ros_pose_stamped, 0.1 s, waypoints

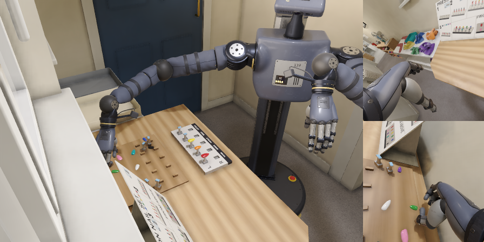R 533 -661 65, 0 1 -100, 100 4 0, 12, tips 17 27 106, 17 66 108, 7 43 74, -10 40 66, -22 39 60. L 528 24 276, 0 0 -100, -100 0 0, 96, tips 15 12 123, 21 -106 124, 4 -106 125, -13 -107 122, -28 -104 102. Base. Camera 1306 -228 873, -79 -16 -59, -18 98 -2
right_pose: {position: {x: 0.5330, y: -0.6610, z: 0.0650}, orientation: {x: -0.691, y: -0.723, z: -0.002, w: 0.005}}
right_gripper: {position: 0.0122}
right_thumb: {thumb_x: 0.0169, thumb_y: 0.0275, thumb_z: 0.1061}
right_index: {index_x: 0.0173, index_y: 0.0662, index_z: 0.1078}
right_middle: {middle_x: 0.0066, middle_y: 0.0431, middle_z: 0.0739}
right_ring: {ring_x: -0.0100, ring_y: 0.0400, ring_z: 0.0659}
right_little: {little_x: -0.0217, little_y: 0.0386, little_z: 0.0598}
left_pose: {position: {x: 0.5277, y: 0.0238, z: 0.2760}, orientation: {x: -0.707, y: 0.707, z: 0.000, w: 0.000}}
left_gripper: {position: 0.0960}
left_thumb: {thumb_x: 0.0151, thumb_y: 0.0120, thumb_z: 0.1231}
left_index: {index_x: 0.0211, index_y: -0.1057, index_z: 0.1242}
left_middle: {middle_x: 0.0040, middle_y: -0.1062, middle_z: 0.1253}
left_ring: {ring_x: -0.0125, ring_y: -0.1069, ring_z: 0.1215}
left_little: {little_x: -0.0281, little_y: -0.1044, little_z: 0.1022}
base: {forward: 0.0000, left: 0.0000, turn_left: 0.000}

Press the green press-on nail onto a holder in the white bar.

right_pose: {position: {x: 0.5336, y: -0.6626, z: 0.0620}, orientation: {x: -0.690, y: -0.724, z: 0.001, w: 0.000}}
right_gripper: {position: 0.0121}
right_thumb: {thumb_x: 0.0169, thumb_y: 0.0274, thumb_z: 0.1061}
right_index: {index_x: 0.0172, index_y: 0.0662, index_z: 0.1077}
right_middle: {middle_x: 0.0066, middle_y: 0.0438, middle_z: 0.0730}
right_ring: {ring_x: -0.0101, ring_y: 0.0399, ring_z: 0.0650}
right_little: {little_x: -0.0211, little_y: 0.0394, little_z: 0.0590}
left_pose: {position: {x: 0.5271, y: 0.0232, z: 0.2766}, orientation: {x: -0.707, y: 0.707, z: 0.000, w: 0.000}}
